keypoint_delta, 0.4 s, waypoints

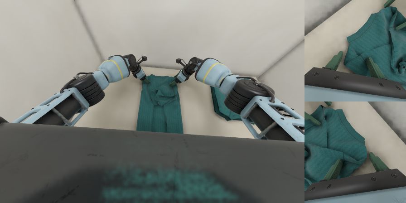R 158 553 529, -44 87 24, 49 0 87, 82. L -44 551 550, 45 87 21, 42 0 -91, 72. Base. Camera 1371, 0 85 53, 100 0 0

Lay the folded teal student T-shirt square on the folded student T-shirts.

R498503500506502508498501494 L501503500497501506502501494 B500500500
